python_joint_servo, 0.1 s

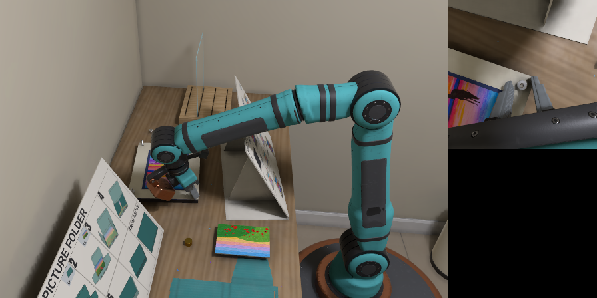R joints -49 7 106 -11 85 -30, 472 401 41, -5 -35 -93, -99 14 0, 30. Base. Camera -342 1015 1001, 59 -53 -61, -65 -76 4
arm.servo_j([-0.847, 0.117, 1.856, -0.195, 1.478, -0.530])
arm.gripper.move(0.030)
base.move(0.000, 0.000, 0.000)

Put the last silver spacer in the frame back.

arm.servo_j([-0.847, 0.116, 1.857, -0.195, 1.478, -0.531])
arm.gripper.move(0.027)
